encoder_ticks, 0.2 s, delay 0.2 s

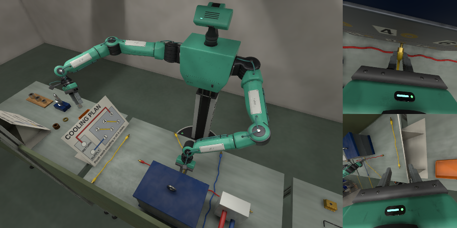R joints 107 73 -117 54 -46 81 -22, 591 -683 355, 25 49 -84, 0 -86 -50, 50. L joints 73 24 -108 88 47 -60 84, 641 79 71, 41 -1 -91, 0 -100 1, 16. Torso joints 830. Base. Camera 1063 225 1138, -60 -30 -74, -43 90 -2
3261,2883,716,2658,1522,2975,1798,50,2873,2316,820,3054,2578,1370,2999,16,830,0,0,2048

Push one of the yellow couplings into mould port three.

3260,2883,716,2658,1523,2975,1798,50,2873,2311,824,3035,2588,1378,2983,0,830,0,0,2048
